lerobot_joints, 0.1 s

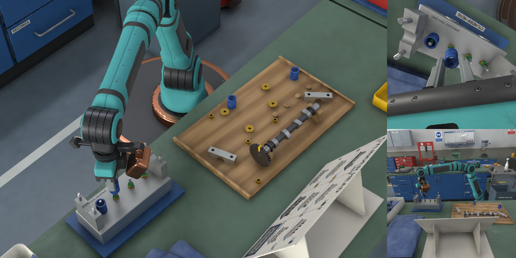R joints 76 19 71 0 89 -96, 247 -766 154, 0 0 -100, -34 94 0, 27. Camera 888 -1549 1533, -29 57 -77, 90 43 -2
{"j1.pos": 76.4, "j2.pos": 18.9, "j3.pos": 71.3, "j4.pos": 0.0, "j5.pos": 89.5, "j6.pos": -96.4, "grip.pos": 25}

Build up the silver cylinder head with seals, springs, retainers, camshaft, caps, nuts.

{"j1.pos": 76.3, "j2.pos": 18.7, "j3.pos": 74.0, "j4.pos": 0.1, "j5.pos": 86.9, "j6.pos": -96.4, "grip.pos": 0}
